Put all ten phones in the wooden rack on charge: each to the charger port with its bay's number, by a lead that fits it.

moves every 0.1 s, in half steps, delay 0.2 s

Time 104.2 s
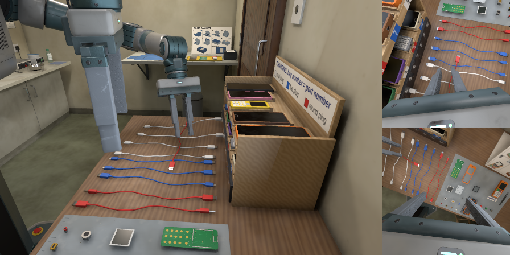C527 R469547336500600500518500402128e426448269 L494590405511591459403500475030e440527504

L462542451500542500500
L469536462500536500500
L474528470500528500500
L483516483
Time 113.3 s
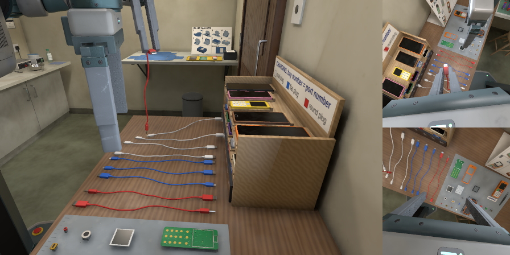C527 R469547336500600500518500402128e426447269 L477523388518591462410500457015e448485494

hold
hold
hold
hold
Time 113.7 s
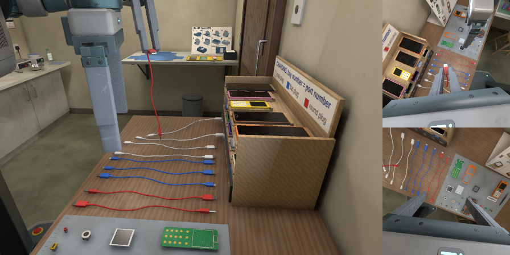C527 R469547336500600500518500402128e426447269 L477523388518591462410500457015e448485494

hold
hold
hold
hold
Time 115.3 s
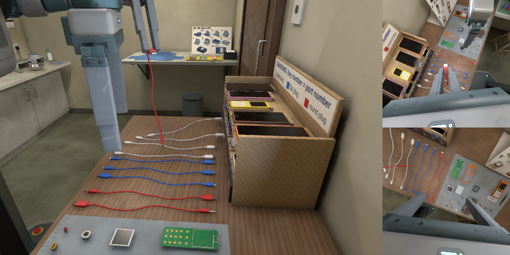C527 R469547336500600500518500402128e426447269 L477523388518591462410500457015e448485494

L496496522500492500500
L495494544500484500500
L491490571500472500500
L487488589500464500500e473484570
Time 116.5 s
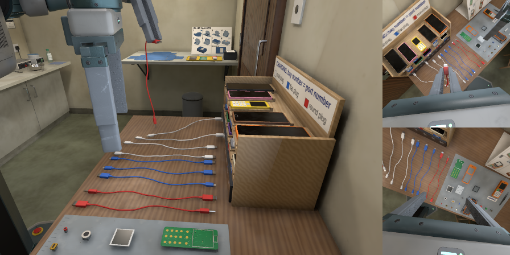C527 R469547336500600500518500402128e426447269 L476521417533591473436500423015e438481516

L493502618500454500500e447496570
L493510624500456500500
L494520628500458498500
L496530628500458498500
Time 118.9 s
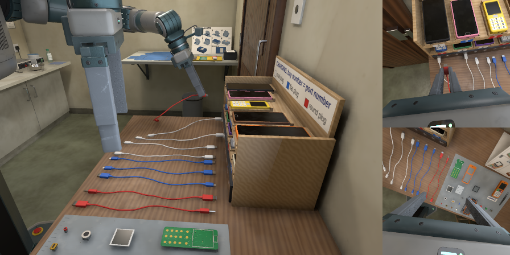C527 R469547336500600500518500402128e425448269 L512575456543590497492500400015e431511527

L535592493
L532586496
L530570500
L524554500
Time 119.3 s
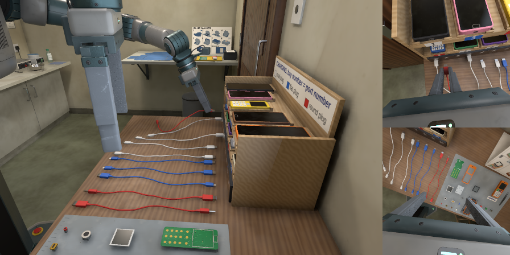C527 R469547336500600500518500402128e426448269 L518590455543590497492500400015e433519521

L520532500
L514518499
L510506499
L508502499
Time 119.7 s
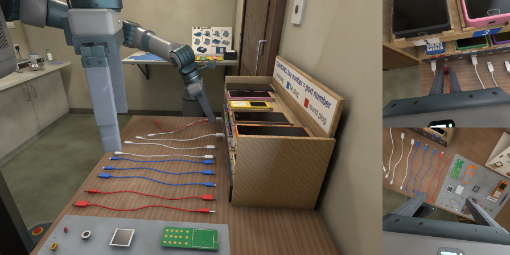C527 R469547336500600500518500402128e426448269 L522600454543590497492500400015e433525517

hold
hold
hold
hold
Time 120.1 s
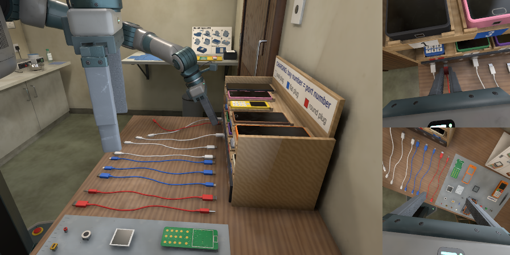C527 R469547336500600500518500402128e426448269 L524601454544590497492500400015e434526515

hold
hold
hold
hold
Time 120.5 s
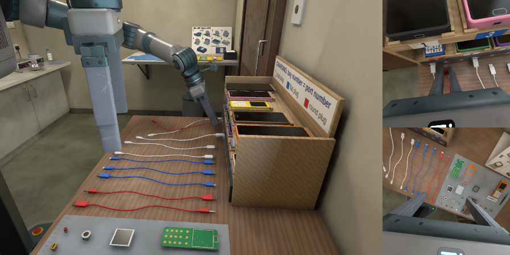C527 R469547336500600500518500402128e426448269 L524601454544590497492500400015e434526515

hold
hold
hold
hold
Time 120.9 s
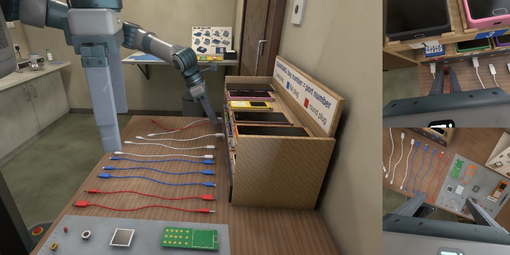C527 R469547336500600500518500402128e426448269 L524601454544590497492500400015e434526515

L498496498
L498496494
hold
L498498496
L500498498
Le507494492
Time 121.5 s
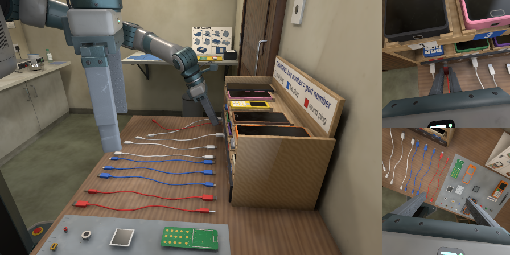C527 R469547336500600500518500402128e426448269 L524601453544590497492500400015e434526515

L500498500
L502496500
hold
L502498500
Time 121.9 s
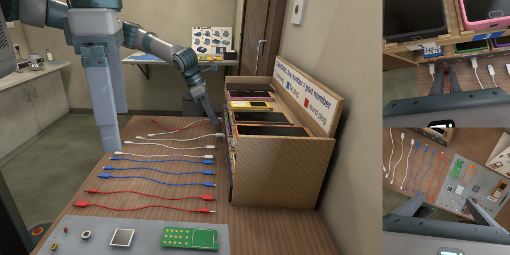C527 R469547336500600500518500402128e426448269 L525601453544590497492500400015e435525514

L502498500
hold
L502498500
L504498502
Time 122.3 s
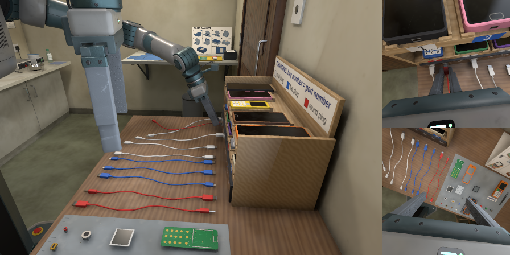C527 R469547336500600500518500402128e426447269 L525601453544590497492500400015e435525514

hold
L504498502
hold
L506500502
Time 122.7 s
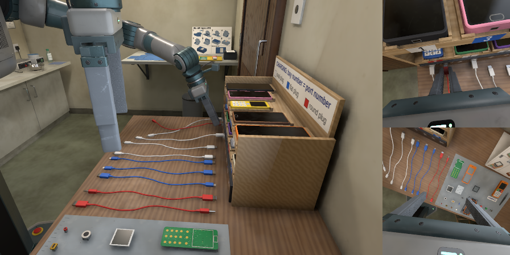C527 R469547336500600500518500402128e426448269 L526601453543590497492500400015e435525513

L506500500
L508500501
hold
L508500501
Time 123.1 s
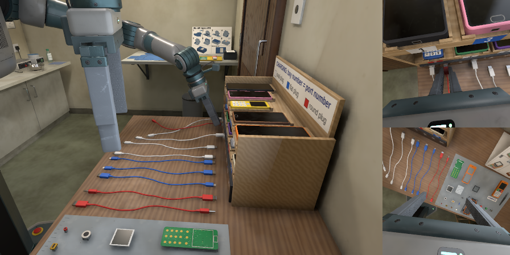C527 R469546336500600500518500402128e426447269 L526601453543590497492500400015e436525513

L508498501
L510498501
hold
L510498501
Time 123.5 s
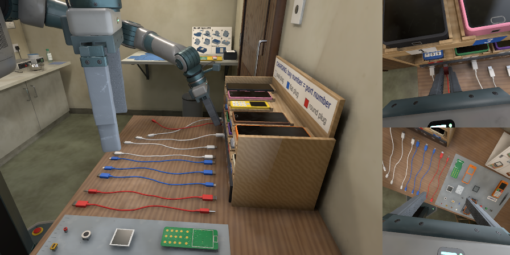C527 R469546336500600500518500402128e426448269 L526601453543590497492500400015e436525513

hold
L508498503
L508498503
L508498501
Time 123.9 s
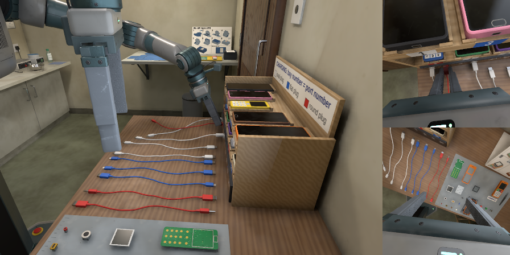C527 R469547336500600500518500402128e426448269 L527601453543590497492500400015e436525512

L510498501
hold
L498500502500500500500
hold
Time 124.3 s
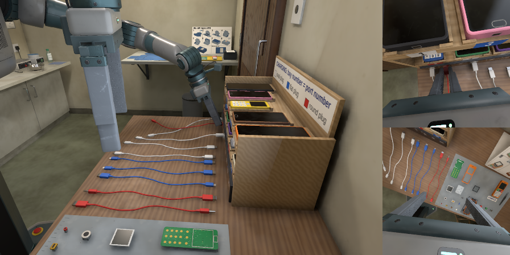C527 R469546336500600500518500402128e426448269 L527601453543590497492500400015e436525512

hold
hold
hold
hold
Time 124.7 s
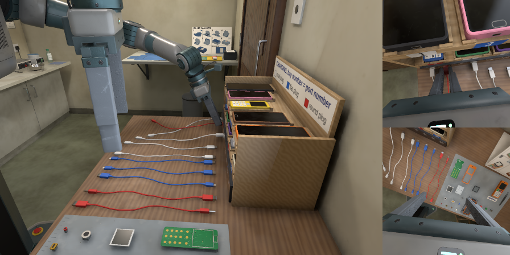C527 R469547336500600500518500402128e426448269 L527601453542591497492500400015e436525512

hold
L496498502
hold
hold
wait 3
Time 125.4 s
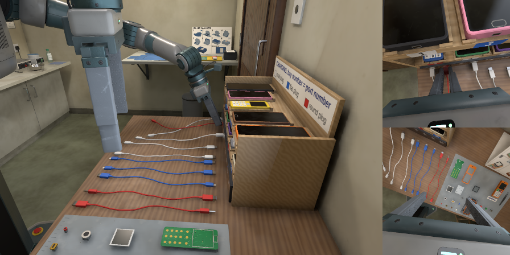C527 R469547336500600500518500402128e426448269 L527601453543590497492500400015e436525512

hold
hold
L494498502500500500515
L494498502500500500511
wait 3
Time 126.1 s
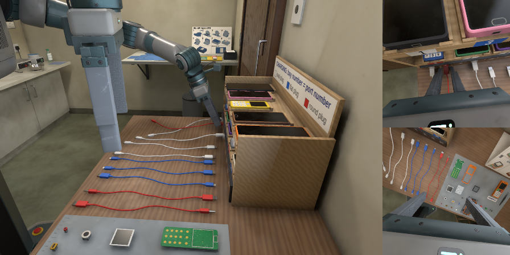C527 R469547336500600500518500402128e426447269 L527601453543590497492500400026e436525512

hold
L494476502
L488454501500504500500
L480440500500516502500
L472440500502530502500
L466446501504542504500
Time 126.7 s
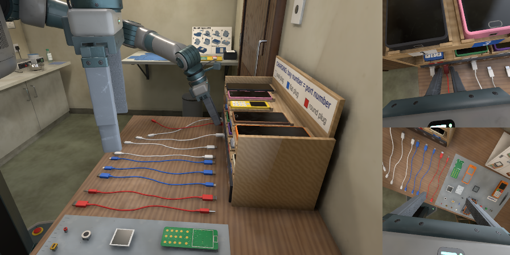C527 R469547336500600500518500402128e426448269 L526599453543590497492501400026e436524513

L462452503504550504500
L460456503504554506500e487462535
L460458505504554506500
L460462503504554506500
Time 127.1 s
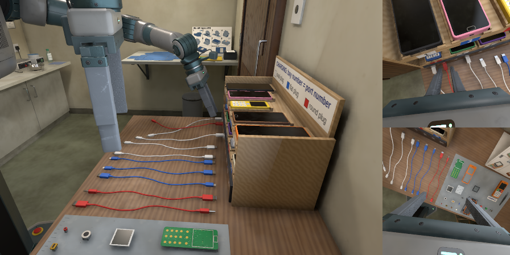C527 R469547336500600500518500402128e426448269 L522590453540591491474502404026e434518519

L460464505504554506500
L460470505504554506500
L457472507504554506500
L458476505504556504500
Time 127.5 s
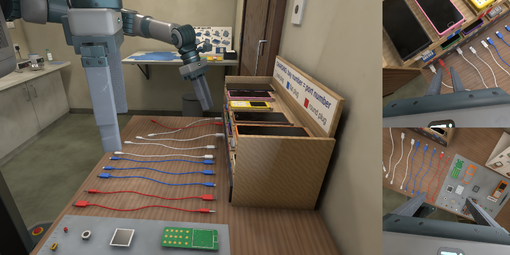C527 R469547336500600500518500402128e426447269 L516584453533593482447503415026e432513524

L455478507504556504500
L455482507504554506500
L455486507504554506500
L457488507504554506500
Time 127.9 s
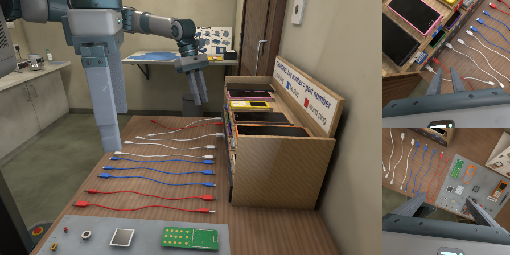C527 R469547336500600500518500402128e426447269 L510581454524594476424503435026e430511528

L457492509504554506500e502490500
L459494509504554504500
L459496509504554502500
L461498509504556500500
